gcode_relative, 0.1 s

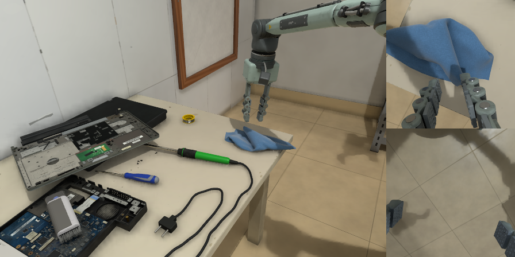R 548 90 189, 0 0 -100, 0 100 0, 116. L 537 627 79, 3 7 -100, 5 100 7, 29. Camera -154 906 465, 85 -12 -50, -17 -98 -5

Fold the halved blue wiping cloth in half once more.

T2 G91 G1 X2.6 Y-0.8 Z-4.8 A-0.9 B0.0 C4.5 S28.9
